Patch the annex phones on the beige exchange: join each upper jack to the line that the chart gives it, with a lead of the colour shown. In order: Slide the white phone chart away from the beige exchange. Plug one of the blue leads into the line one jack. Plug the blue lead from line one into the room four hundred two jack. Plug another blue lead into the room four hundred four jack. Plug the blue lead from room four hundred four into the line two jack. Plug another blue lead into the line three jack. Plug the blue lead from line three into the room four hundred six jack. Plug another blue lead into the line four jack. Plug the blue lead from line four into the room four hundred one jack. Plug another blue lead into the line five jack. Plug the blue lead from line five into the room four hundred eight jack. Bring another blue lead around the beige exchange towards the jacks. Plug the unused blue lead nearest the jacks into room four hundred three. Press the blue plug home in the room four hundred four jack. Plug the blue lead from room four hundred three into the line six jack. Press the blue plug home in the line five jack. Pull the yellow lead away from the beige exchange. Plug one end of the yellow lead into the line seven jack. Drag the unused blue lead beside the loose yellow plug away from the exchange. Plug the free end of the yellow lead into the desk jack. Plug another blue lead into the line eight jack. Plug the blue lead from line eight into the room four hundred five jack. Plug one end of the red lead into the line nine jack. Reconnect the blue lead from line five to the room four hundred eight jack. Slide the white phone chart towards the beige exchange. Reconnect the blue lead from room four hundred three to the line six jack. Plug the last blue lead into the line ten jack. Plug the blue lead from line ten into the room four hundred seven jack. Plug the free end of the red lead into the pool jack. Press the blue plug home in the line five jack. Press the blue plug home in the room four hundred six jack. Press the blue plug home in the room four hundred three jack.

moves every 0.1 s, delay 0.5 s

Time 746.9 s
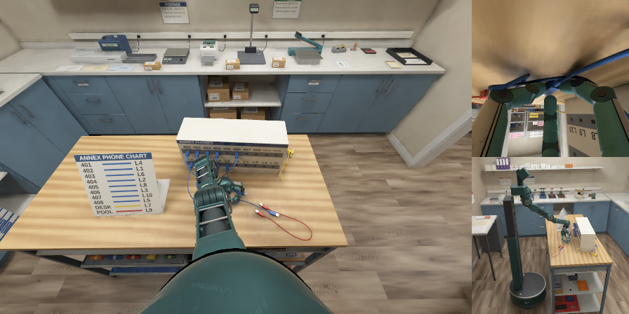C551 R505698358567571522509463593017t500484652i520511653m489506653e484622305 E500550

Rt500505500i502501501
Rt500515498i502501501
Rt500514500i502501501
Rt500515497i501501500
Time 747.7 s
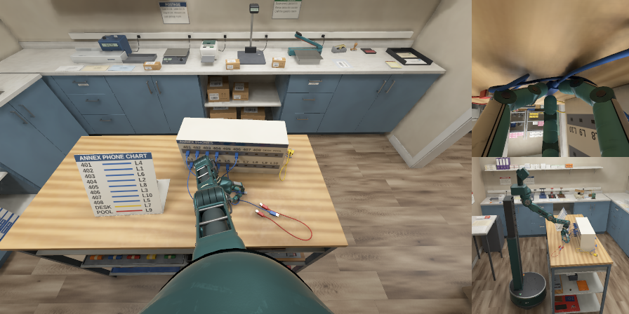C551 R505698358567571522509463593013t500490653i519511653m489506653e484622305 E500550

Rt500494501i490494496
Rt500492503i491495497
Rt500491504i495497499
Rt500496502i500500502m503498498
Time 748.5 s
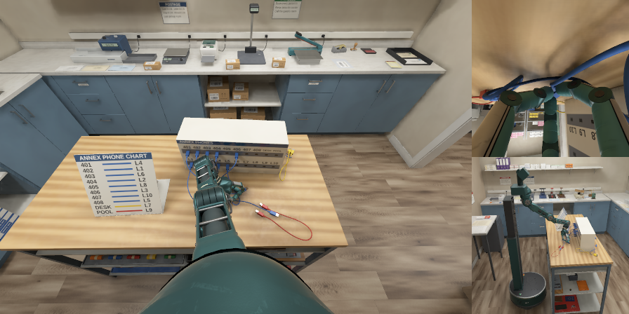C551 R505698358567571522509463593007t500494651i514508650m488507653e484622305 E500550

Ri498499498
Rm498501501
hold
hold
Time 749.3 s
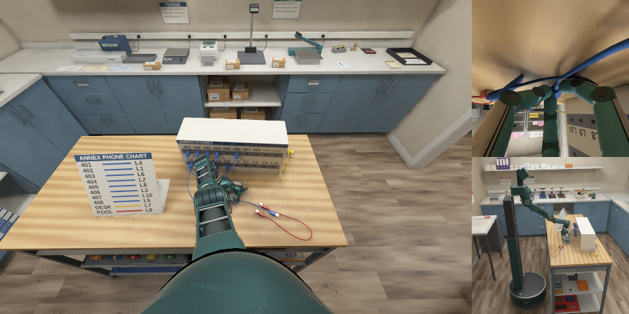C551 R505698358567571522509463593011t500493652i520511653m491505652e484622305 E500550

hold
hold
hold
hold
hold
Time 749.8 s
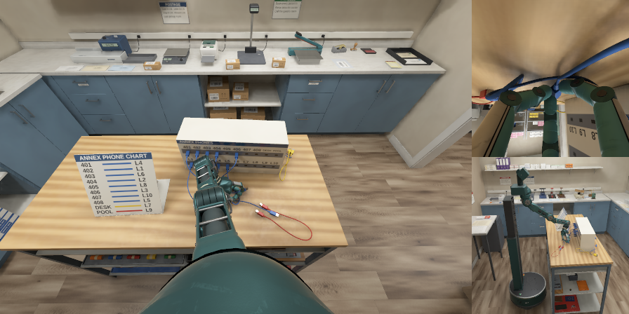C551 R505698358567571522509463593011t500492652i519511652m490506652e484622305 E500550

hold
hold
Rt500509500
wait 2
Rt500503500
hold
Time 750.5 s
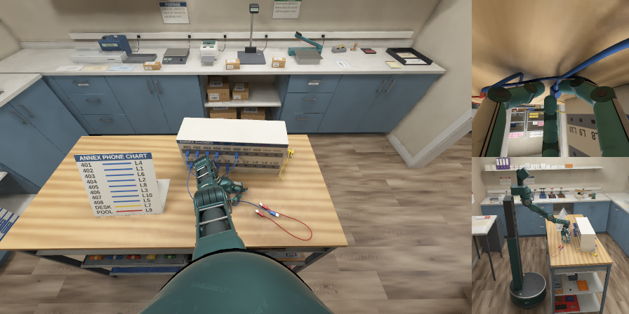C551 R505698358567571522509463593018t500482652i519511652m490506652e484622305 E500550

hold
hold
hold
hold
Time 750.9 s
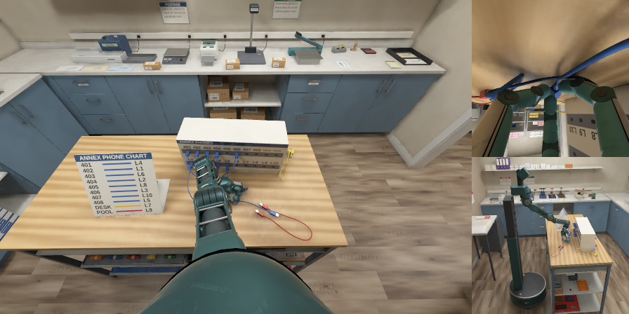C551 R505698358567571522509463593012t500491652i519511652m490506652e484622305 E500550

Ri487493497
hold
Ri487493496
Ri486492494
Ri486492493m502499500
Rm503498500
hold
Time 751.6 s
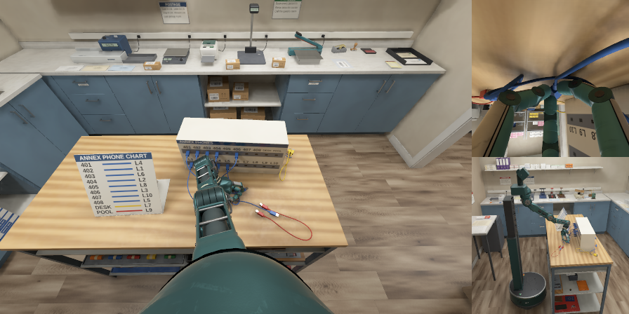C551 R505698358567571522509463593008t500492652i514508652m489506652e484622305 E500550

Rm501500500
hold
Rm499500500
hold
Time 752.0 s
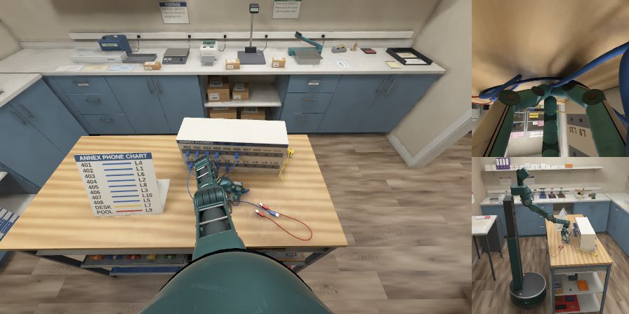C551 R505698358567571522509463593002t500491653i506504650m489506653e484622305 E500550

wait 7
R502500500
R504500499
R507500499
R510501499501500500500
R514501498502501500500
R518501497503502501500
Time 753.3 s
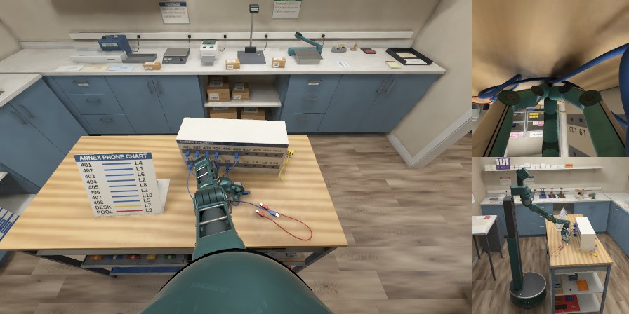C551 R505698358567571522509463593001t500491653i505503649m489506653e484622305 E500550

R521500498502503500500
R522501498501504500500
R521500499500505500500
R520501498500505500500
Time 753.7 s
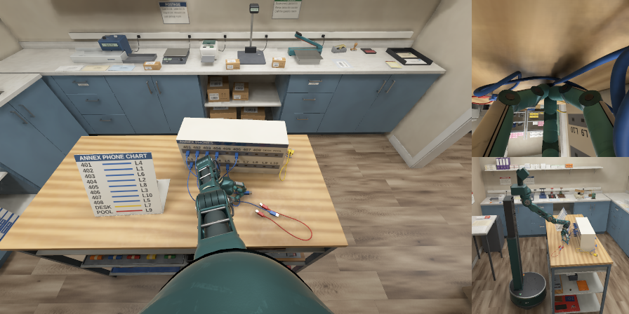C551 R508698358567571522509463592001t500491653i505503649m489506653e486625303 E500550

R520500498500505500500
R521500497500505500500
R520499498500504500500
R518499498
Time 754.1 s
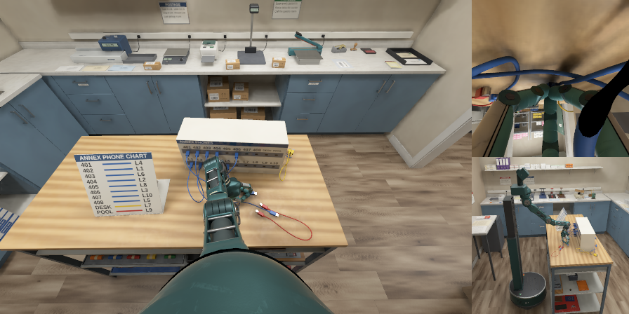C551 R516699358567571522513460591001t500491653i505503649m489506653e491629300 E500550

R513500499500501499500
R509501499
R504500499
hold
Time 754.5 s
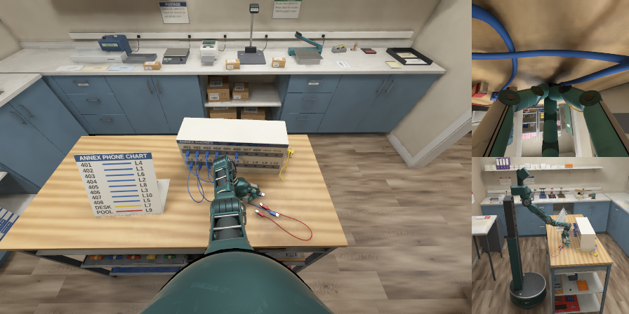C551 R524699356568571517519460590001t500491653i505503649m489506653e496628301 E500550

hold
hold
hold
R499500501
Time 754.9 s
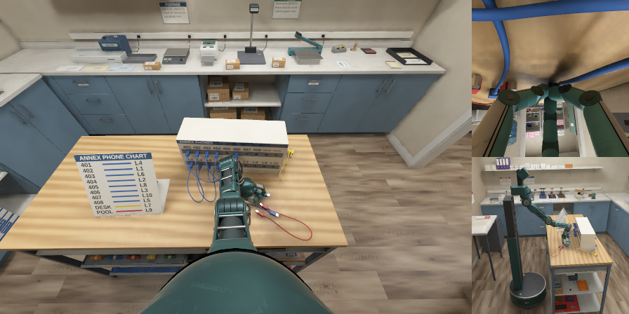C551 R530699356569571515521460589001t500491653i505503649m489506653e498629301 E500550

R497500501
R494500501
R493500501
R495500501
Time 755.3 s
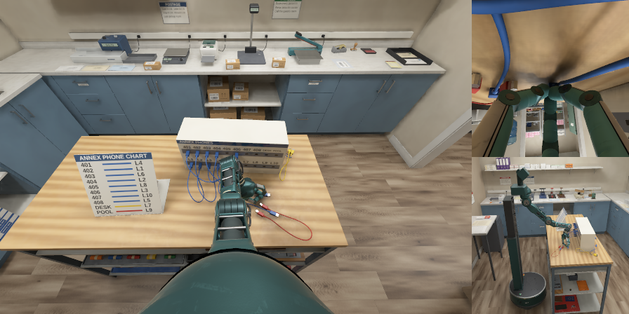C551 R530699356569571515521460589001t500491653i505503649m489506653e498629301 E500550

R498500500
hold
hold
hold
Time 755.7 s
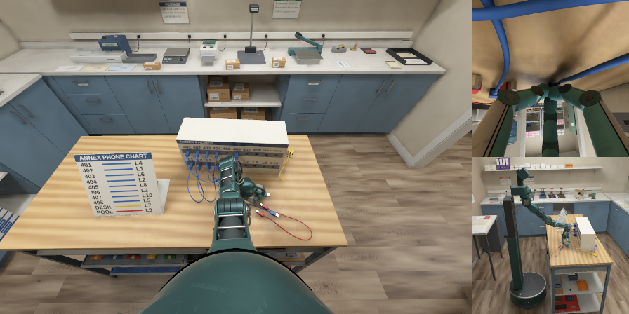C551 R529699356569570515521460589001t500491653i505503649m489506653e498628301 E500550

Ri510506502m497502499
Ri512507503
Ri512507503
Ri514508503
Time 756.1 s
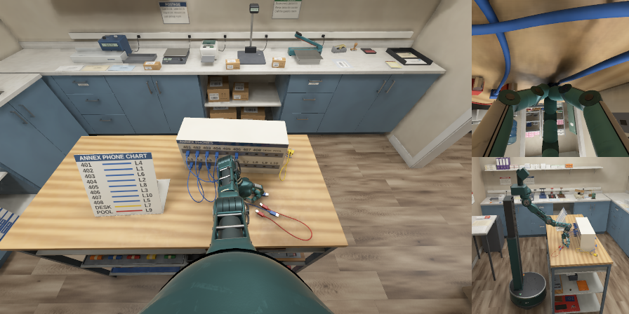C551 R528699356569570515521460589001t500491653i505503649m489506653e497628301 E500550

Ri515508503
Ri516509503
Ri514508503
Ri510506504
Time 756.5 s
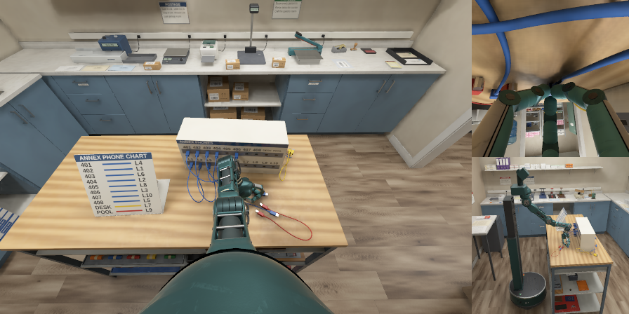C551 R528699356569571515521460589007t500491652i511506650m488507652e497628301 E500550

Ri504502503
Ri498499503
Ri494497502
Ri492496501
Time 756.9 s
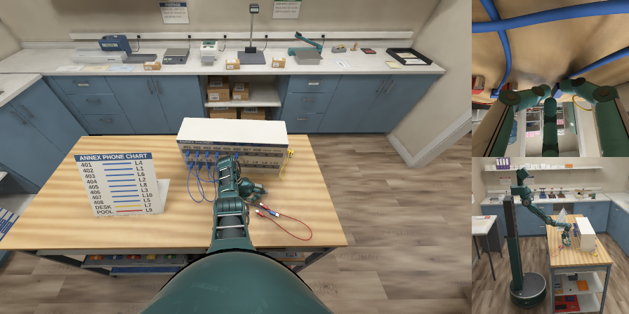C551 R528698356569570515521460589016t500492652i522513652m486508652e497628302 E500550

Ri493496499
Ri496498498
Ri502501497
Ri505503499
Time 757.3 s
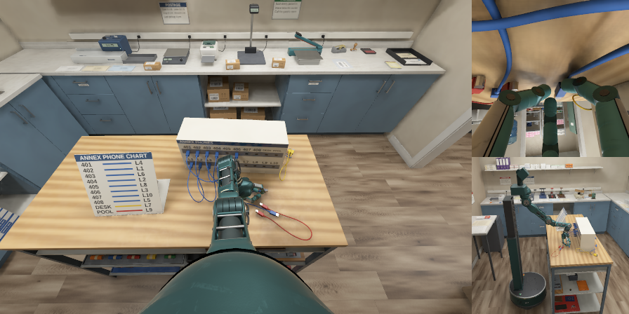C551 R528698356569570515521460589016t500492652i521512653m486508652e497628302 E500550

hold
hold
Ri502501501
Ri502501501
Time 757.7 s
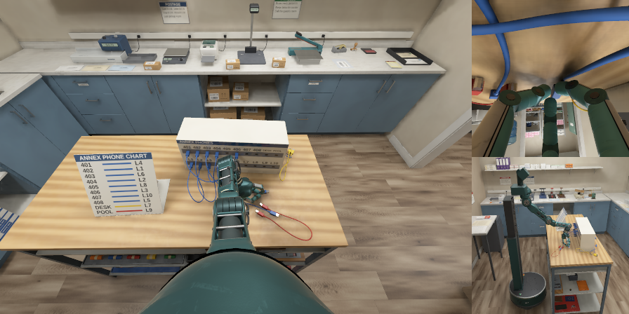C551 R528699356569571515521460589010t500492652i513508653m486508652e497628301 E500550

R498500501
R495500501500499501500i504502502
R488500501
R483501500500498500500
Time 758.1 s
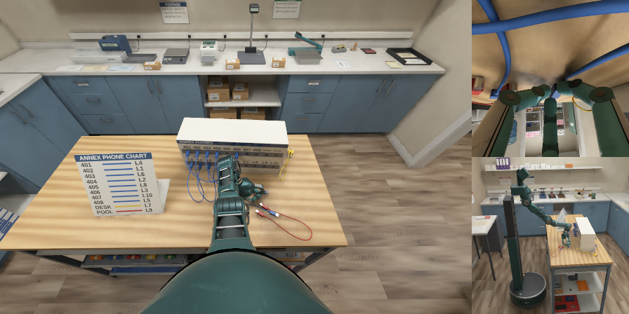C551 R528699356569571515521460589012t500492652i517510651m486508652e497628301 E500550

R477501501500497500500i504502501
R475501500500497500500i502501500
R473500500i501501500
R475500499499499500500
R478500499499499500500
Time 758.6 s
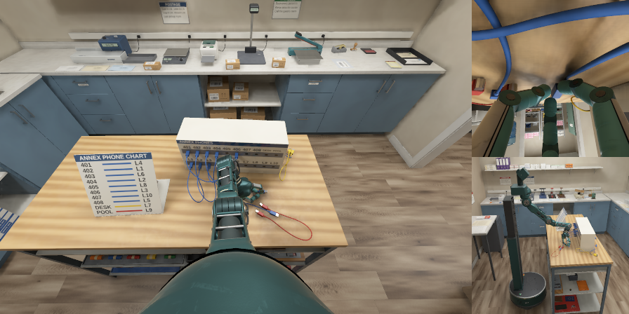C551 R526699356569571516521460589013t500492652i518510652m486508652e496628301 E500550

R482500499
R487500500
R492500501
R496500501
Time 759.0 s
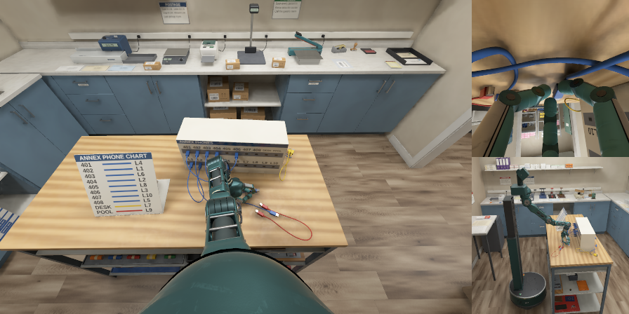C551 R516699356568571518517460590013t500492652i518510652m486508652e491628301 E500550

hold
hold
hold
Rt500492500
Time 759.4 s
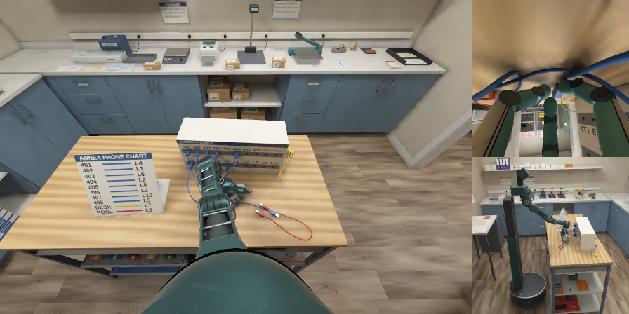C551 R508699356568571518517461590013t500492652i518510652m486508652e487626302 E500550

hold
hold
hold
hold
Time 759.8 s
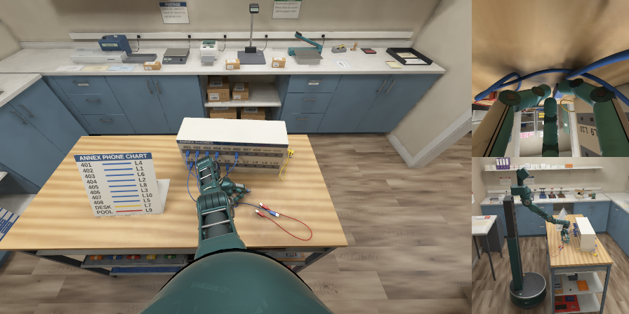C551 R507699356568571518517461590013t500492652i518510652m486508652e486625303 E500550

hold
hold
hold
hold
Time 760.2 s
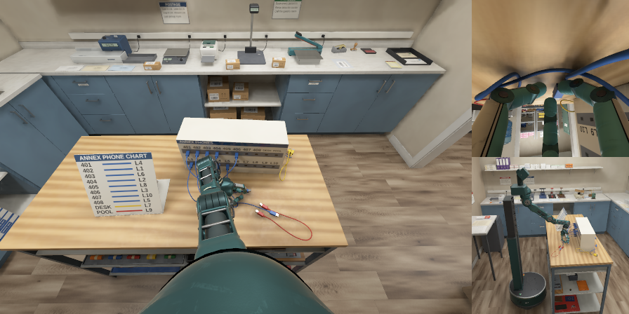C551 R507699356568571518517461590018t500484652i518510652m486508652e486625303 E500550

R500500500505500501500
R500501500510500502500
R501501498514500503500
R501499498516500503500
R501499498516500504500
R501500500516500504500
R501500500515500503500
R501500499513500502500
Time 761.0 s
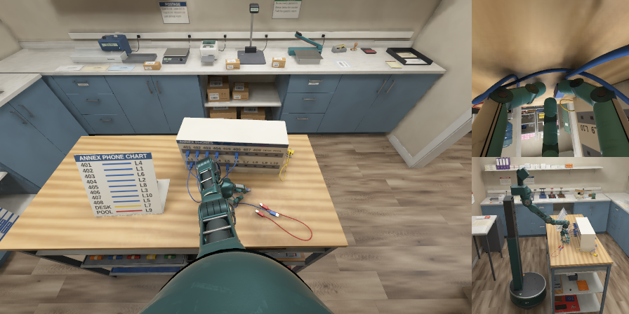C551 R507699356567571523517455588019t500484652i518511652m486508652e488630297 E500550

hold
R500500500503500500500
hold
hold
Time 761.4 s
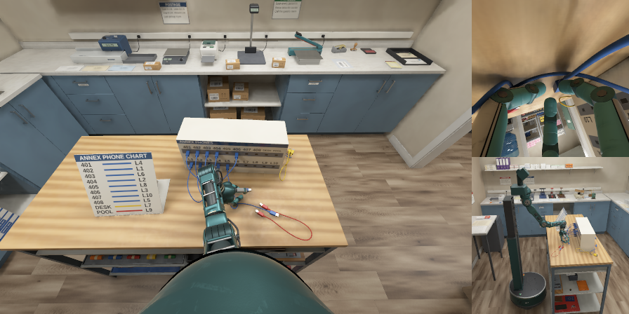C551 R507698356563568538521438576019t500484652i519511652m486508652e491641284 E500550

hold
hold
hold
R500499500e500506499
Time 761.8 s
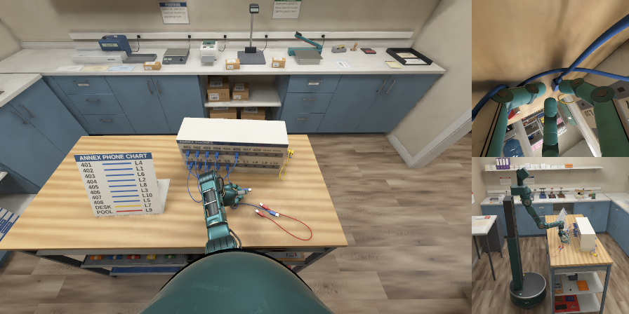C551 R507698356562564546522430568019t500484652i519511652m486508652e493644278 E500550

R500500500e500511499
Re500513499
Re500510500
R500500500
hold
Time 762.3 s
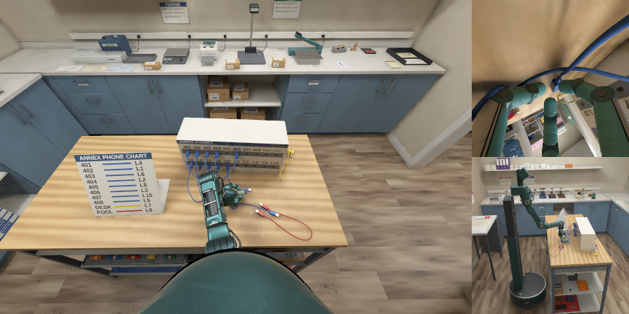C551 R507698356562564546522430567019t500484652i519511652m486508652e493644278 E500550

hold
hold
R500498500
R500496500
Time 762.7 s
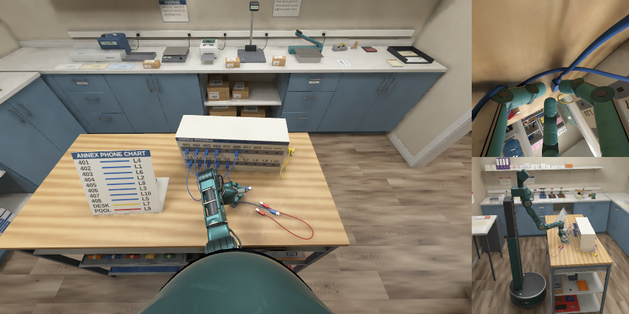C551 R507694356562564546522430568019t500484652i519511652m486508652e493644278 E500550

hold
hold
hold
hold
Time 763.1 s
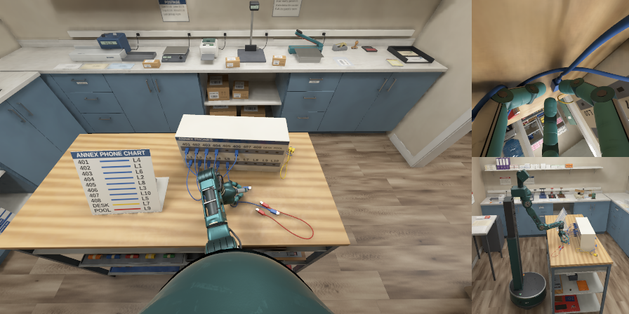C551 R507694356562564546522430568019t500484652i519511652m486508652e493644278 E500550

Rt500498500
hold
hold
hold
hold
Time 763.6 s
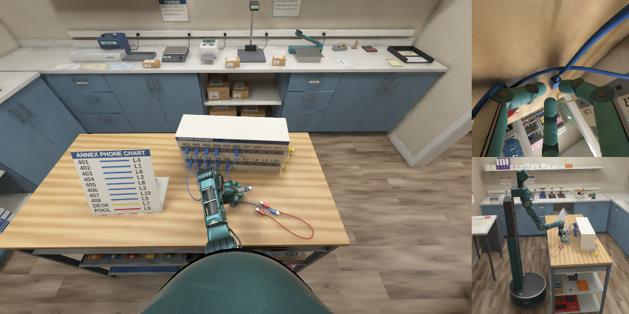C551 R507693356562564546522430567020t500483652i519511652m486508652e493644278 E500550

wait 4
R500499501497498499500
R501498502495497499500
R504497504496496498500
R506498505497496497500
R508500506497496497500
R508501508496496497500
R508502508494497496500
R506502507492497496500
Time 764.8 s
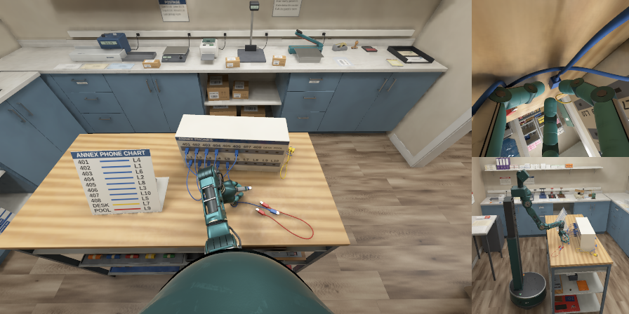C551 R508692357561565545519432571020t500482652i519511652m486508652e493643279 E500550

R503503505489498496500
R500503504487500496500
R499502503487500496500
R499502503487500496500
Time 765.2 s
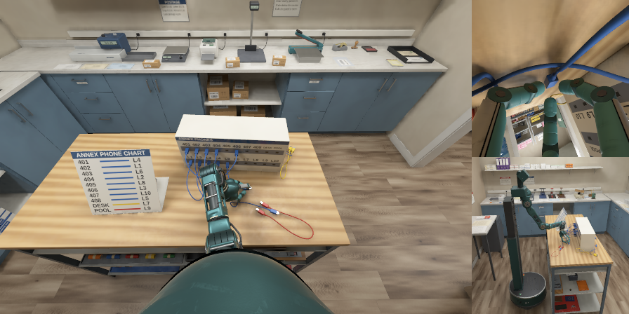C551 R511692360561564546512435575020t500482652i519511652m486508652e493642282 E500550

R499502503488500496500
R499501502490500497500
R499500500494500498500
R500500500
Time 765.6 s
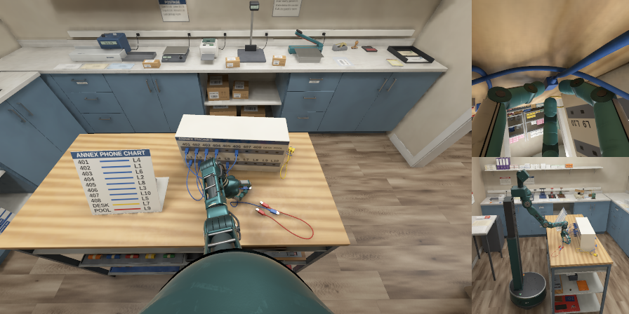C551 R512693362565567536507448585020t500482652i519511652m486508652e491636291 E500550

hold
hold
hold
R500500500e501504499
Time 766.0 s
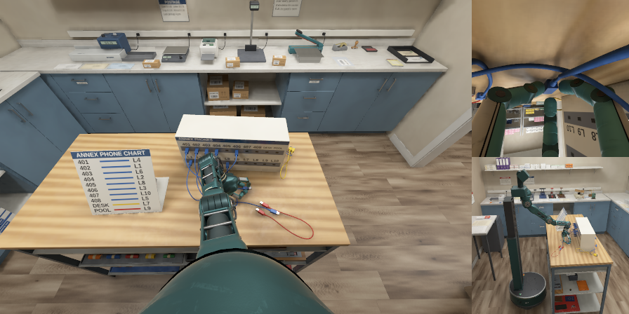C551 R512694362568568526504461592021t500482652i519511652m486508652e488626302 E500550

Re501511497
Re501515496
Re501513497
hold
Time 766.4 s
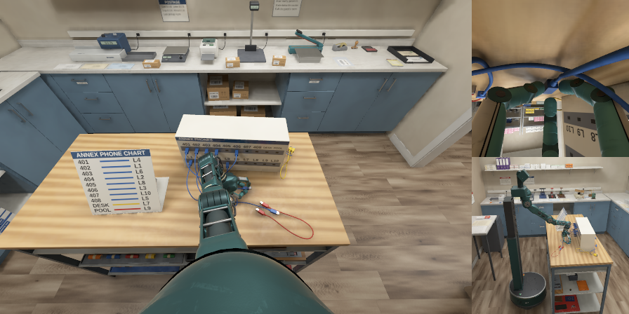C551 R512694362569568526504461592021t500482652i519511652m486508652e487624304 E500550

hold
hold
R500500500500500498500
R500501499501500496500
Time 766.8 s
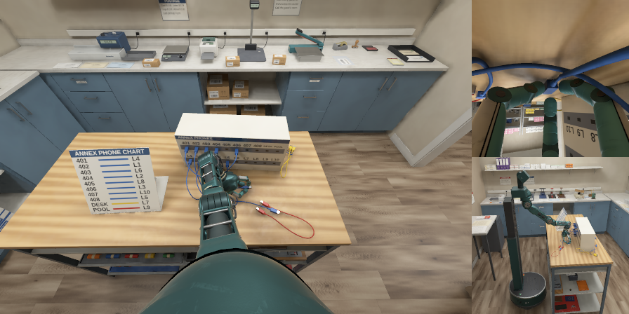C551 R512691362569568526504462592021t500482652i519511652m486508652e488625303 E500550

R499501499502500494500
R500501499502500494500
hold
hold
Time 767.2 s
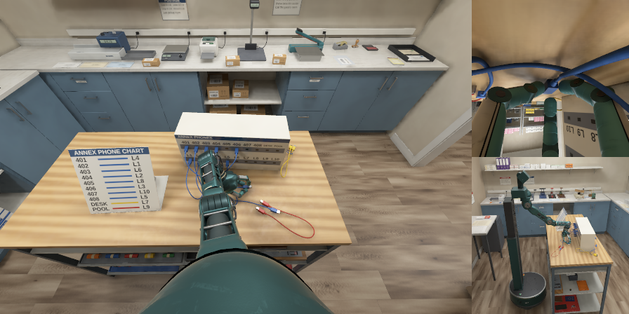C551 R512691362569568525504462592021t500482652i519511652m486508652e488626302 E500550

hold
hold
Rm501499500
hold
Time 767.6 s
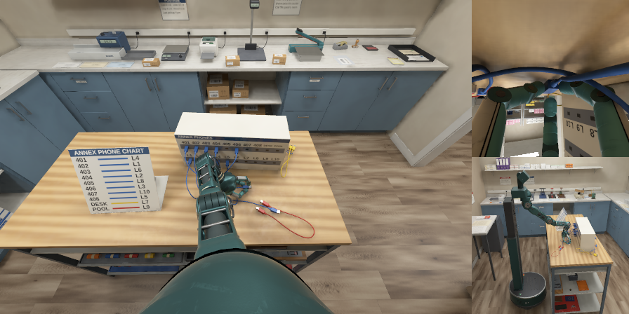C551 R512691362574562527501459591021t500482652i519511652m486508652e486625303 E500550

hold
hold
hold
hold
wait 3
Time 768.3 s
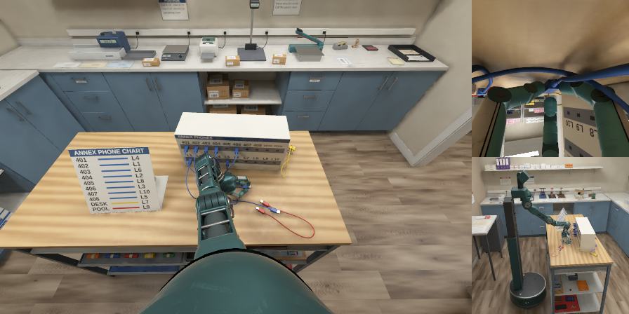C551 R512691362574562527501459591020t500482652i519511652m487507652e486625303 E500550

Rt500512499
hold
Rt500510499
Rt500511498i498499500
Rt500511496i495497499
Rt500511495i493496498
Rt500508495i490494497
Rt500504495i487492496
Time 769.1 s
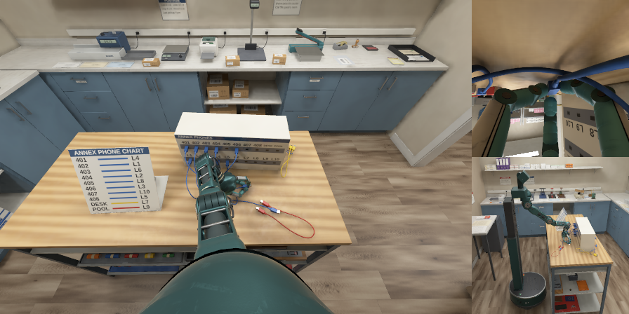C551 R512691362574562527501459591016t500490652i520512653m487507652e486625303 E500550

Rt500500495i484491494
hold
hold
hold
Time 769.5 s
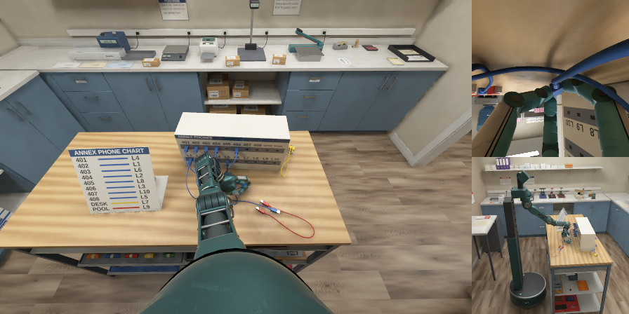C551 R512691362574562527501459591012t500497652i522513654m487507652e486625303 E500550

hold
hold
hold
hold
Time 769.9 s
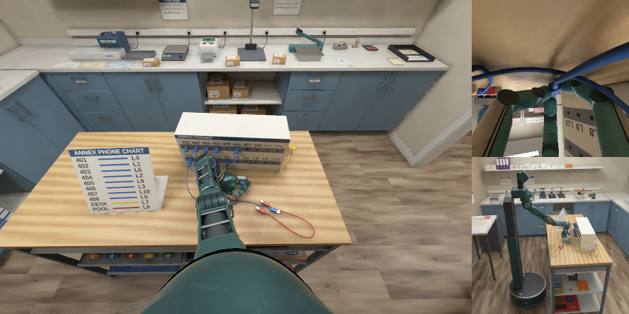C551 R512691362574562527501459591013t500493649i519511653m487507652e486625303 E500550

hold
hold
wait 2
Rt500503503i500500499m505497501
Rt500508502i500500498m509495500
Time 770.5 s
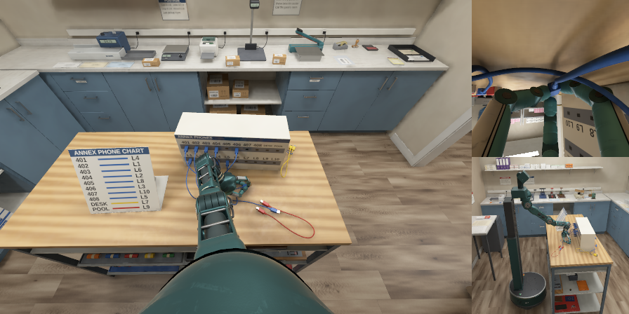C551 R512691362574562527501459591013t500492649i519511653m487507652e486625303 E500550

Rt500512500i500500497m507496500
Rt500510499i497498496m502499499
Rt500508496i494497496m500500498
Rt500502496i491495497
Rt500493497i488493498
Rt500492497i491495501
